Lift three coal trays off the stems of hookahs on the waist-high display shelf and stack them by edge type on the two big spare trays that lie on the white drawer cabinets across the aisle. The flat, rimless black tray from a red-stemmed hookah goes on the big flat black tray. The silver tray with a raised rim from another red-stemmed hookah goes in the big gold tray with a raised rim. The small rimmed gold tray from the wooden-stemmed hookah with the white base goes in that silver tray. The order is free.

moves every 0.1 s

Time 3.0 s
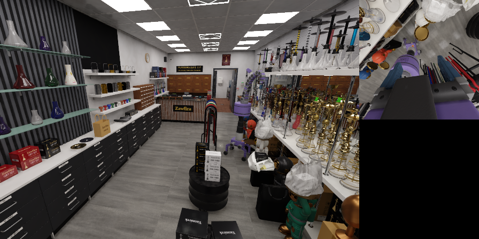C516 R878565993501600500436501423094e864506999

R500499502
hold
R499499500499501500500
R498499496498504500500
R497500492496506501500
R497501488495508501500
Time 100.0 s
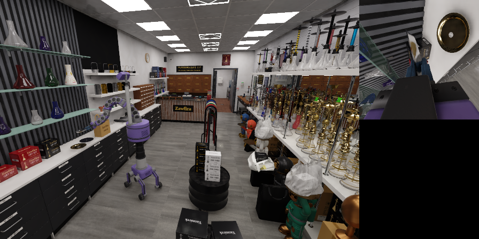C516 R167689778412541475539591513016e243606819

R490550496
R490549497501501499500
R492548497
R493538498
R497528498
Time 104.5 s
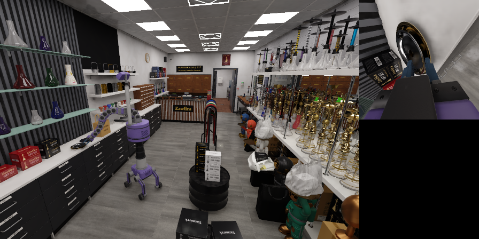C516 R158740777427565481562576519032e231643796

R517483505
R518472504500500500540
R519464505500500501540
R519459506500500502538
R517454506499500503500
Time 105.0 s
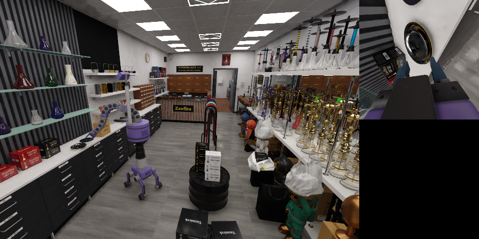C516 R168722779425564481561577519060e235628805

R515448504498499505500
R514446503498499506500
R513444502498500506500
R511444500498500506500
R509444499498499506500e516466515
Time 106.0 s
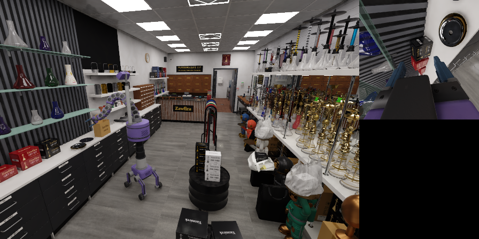C516 R177664780414544476542590515075e253587823

R505443498498500506500
R505440498498499507500
R507443498498499507500
R507443499498499507500
R508445500498499506500
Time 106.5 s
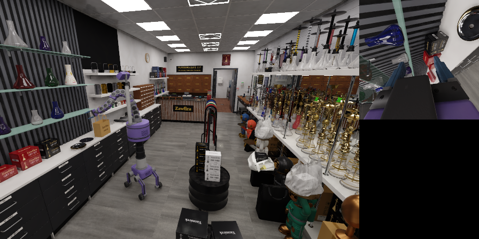C516 R180634779409533473531594512075e267569826

R509443501498500506500
R510444501498500506500
R512446501498499506500e526475502
R513448502498499506500
R513446502498499506500
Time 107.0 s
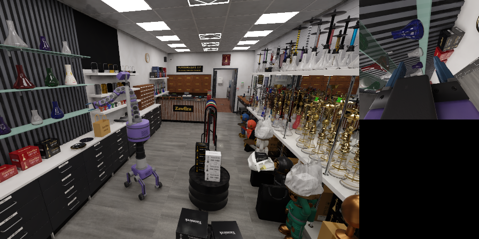C516 R186604780407522472521598508075e282554828

R514446501498499506500
R517446500499499505500
R520449501499500504500
R519456502499500504500
R516468502499499503500
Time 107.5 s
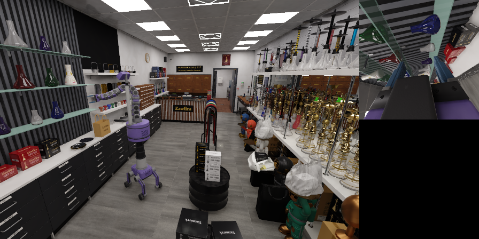C516 R195579781405514471513599506075e300542828

R508484501
R503494500500500501500
hold
R502498500
hold
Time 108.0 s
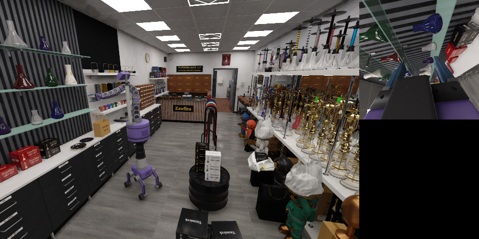C516 R195576781405513470512599506075e303541828

hold
hold
R503499501
hold
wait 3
B501499499
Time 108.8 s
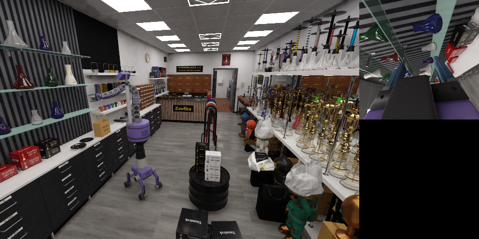C516 R196576781405513470512599506075e303541829

B504496497
R502498501 B506493496
B509490494
B511487492
B514484490
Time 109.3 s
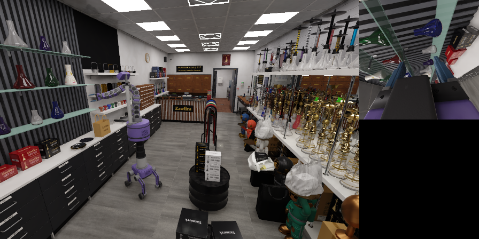C516 R195577789405513472512599506075e304541836

B516482488
B519480487
B521477485
B523475484
B525472482
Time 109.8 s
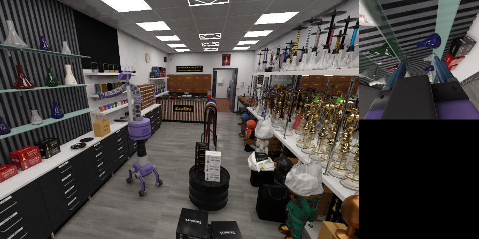C516 R193576813403513477512599505075e304541854

B527469480
B530466479
B531465478
B533463476
B535460475
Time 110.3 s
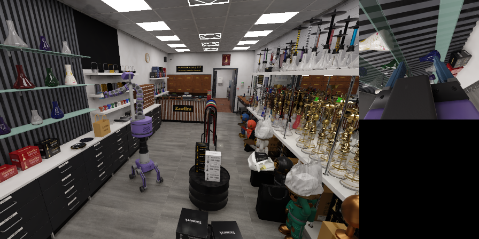C516 R194576851402513485512599504075e308541882

B537458474
B538457472
B540455471
B541452470
B542451469
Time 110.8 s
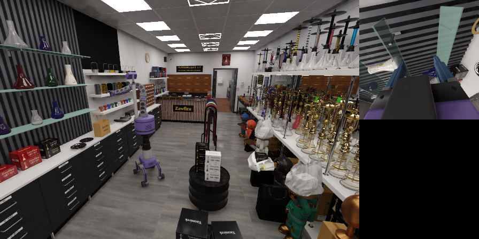C516 R199577900401513496513599502075e316541919

B544450468
B546448467
B545448467
B546447466
B547446466
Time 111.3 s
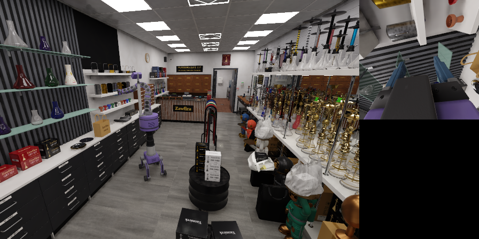C516 R212576955401513509513599501075e330541959

B547445466
B548444465
B549443464
B549443464
B549443464
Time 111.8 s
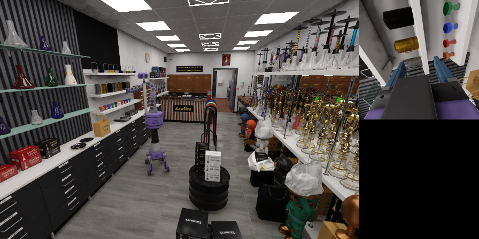C516 R233576999403513522513599499075e351541999

B549443464
B549444465
B549444464
B548444464
B548445465
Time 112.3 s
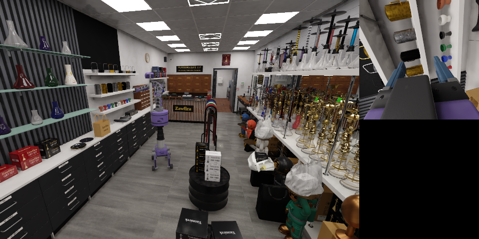C516 R263577999407513535513599497075e377541999

B548445466
B546447466
B546447466
B545448468
B543450469
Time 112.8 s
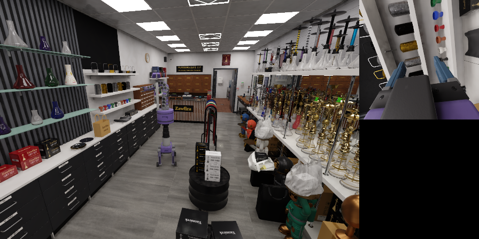C516 R298576999413513547512599495075e407541999

B542452469
B541454470
B540454471
B538456472
B536459474
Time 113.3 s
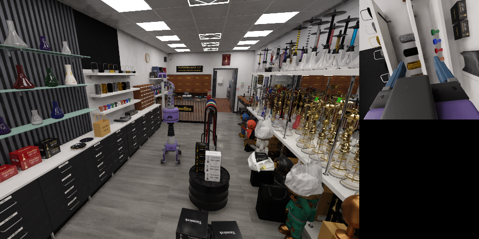C516 R333576999418513556512599494075e436541999

B535460475
B532463477
B531465478
B530467479
B527470480
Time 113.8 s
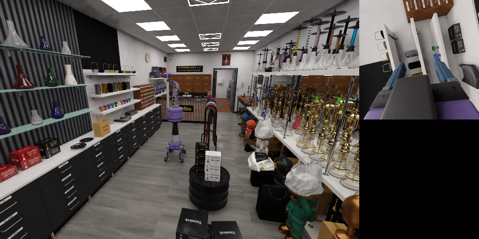C516 R363576999424513564511599493075e461541999

B525472481
B522475484
B520477486
B518480487
B516483489
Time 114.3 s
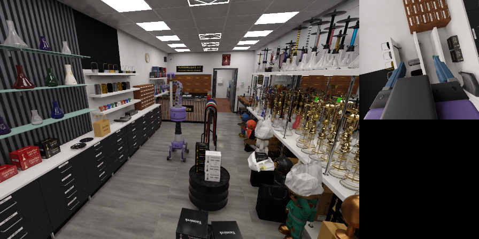C516 R385576999428513568511599492075e479541999

B514485490
B511487492
B508490494
B506494496
B503497498
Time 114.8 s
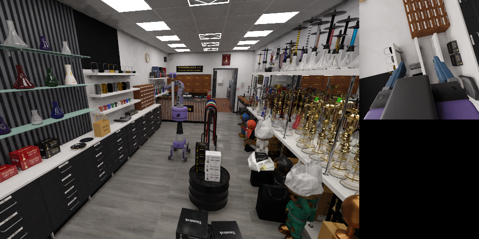C516 R396576999430513570510599492075e487541999

hold
hold
hold
hold
hold
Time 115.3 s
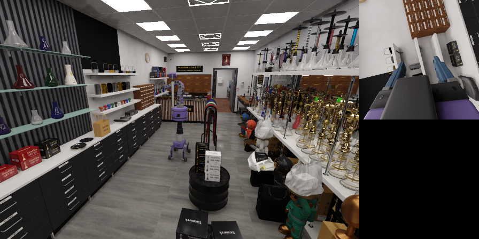C516 R396577999430513570511599492075e487541999

hold
hold
B503501498
B506502495
B509503493
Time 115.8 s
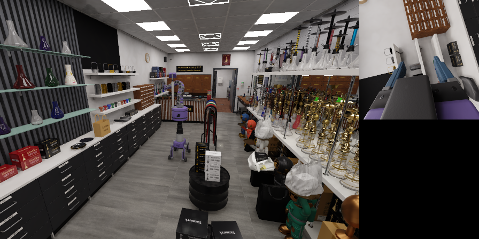C516 R396576999430513571510599492075e488541999

B513504490
B517504487
B519505485
B523506483
B527507480
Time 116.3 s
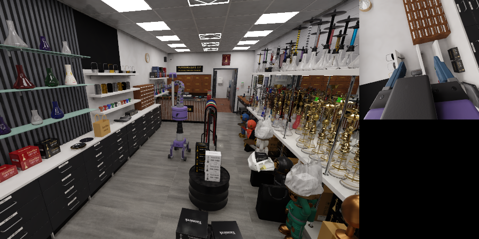C516 R402576999434513574510599492075e490541999

B530508477
B532509475
B536509472
B539510470
B542511468
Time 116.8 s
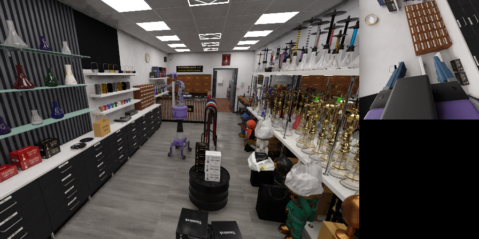C516 R416576999442513580509599491075e496541999

B544511466
B547512463
B550513461
B552513460
B555513458
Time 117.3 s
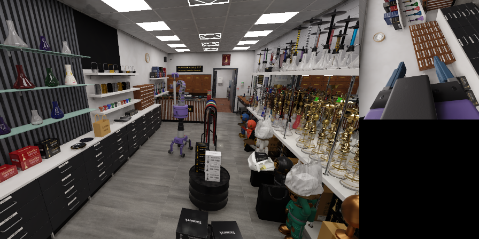C516 R441576999454513588508599489075e507541999

B557514456
B560514454
B561514453
B564515451
B565516450
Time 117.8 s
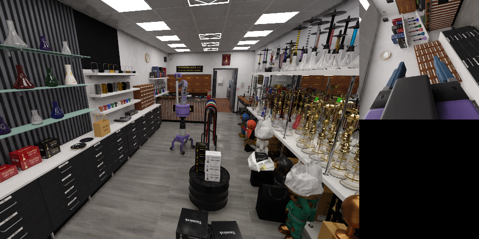C516 R479576999470513595506599488075e527541999

B566516449
B568516447
B570516446
B570517446
B571517446
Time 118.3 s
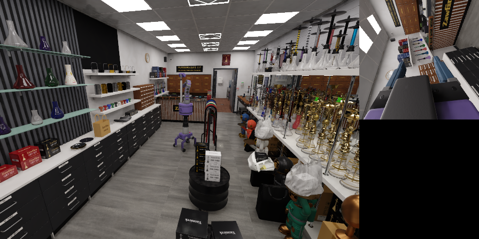C516 R530577999490513599503599487075e556541999

B572517445
B573517444
B573517443
B573517444
B574517444
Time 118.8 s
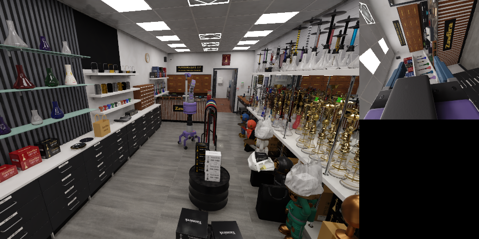C516 R591576999511513599500599487075e592541999

B574517443
B573517443
B573517444
B573517445
B571517445
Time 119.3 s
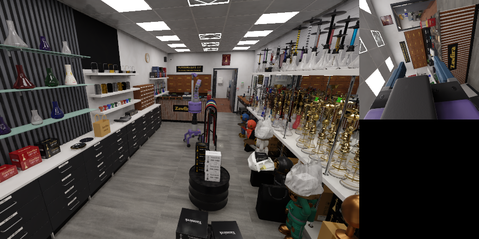C516 R659576999532513594498599487075e634541999

B570516446
B570516447
B568516448
B566516449
B565515450
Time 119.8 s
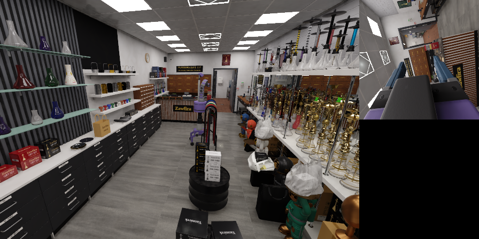C516 R723577999551513585495599488075e675541999

B564515451
B562515452
B559514454
B556514456
B554513458
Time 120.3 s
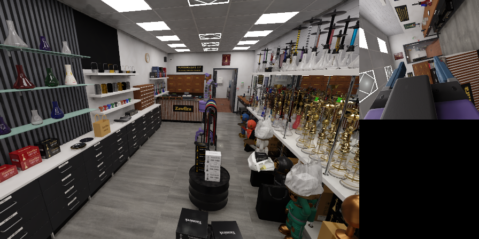C516 R775577999564513576493599489075e713541999

B553513460
B551513462
B548512463
B544511465
B542511468
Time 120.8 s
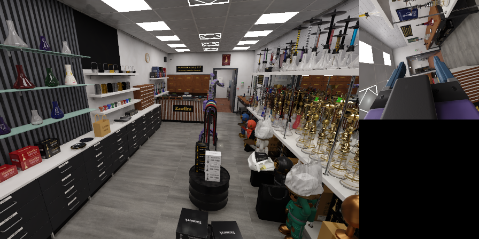C516 R820577999575513565491599490075e743541999

B539510470
B536509472
B533509474
B530508476
B526507480
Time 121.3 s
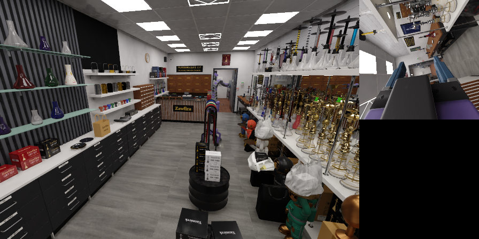C516 R851576999581513557490599491075e764541999

B524506482
B520505484
B517505487
B514504490
B510503492
